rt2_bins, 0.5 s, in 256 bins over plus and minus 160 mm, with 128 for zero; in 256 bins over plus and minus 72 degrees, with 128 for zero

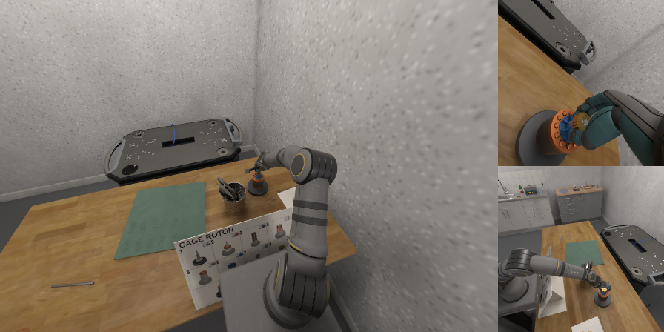R 592 -98 137, -3 1 -100, 98 -21 -3, 17, tips 12 26 103, 21 55 105, 5 57 105. Base. Camera 18 135 816, 67 -21 -71, -30 -95 0

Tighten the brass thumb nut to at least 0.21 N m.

0 129 127 129 127 128 40 215 127 117 131 128 133 130 128 133 130 128 128 128
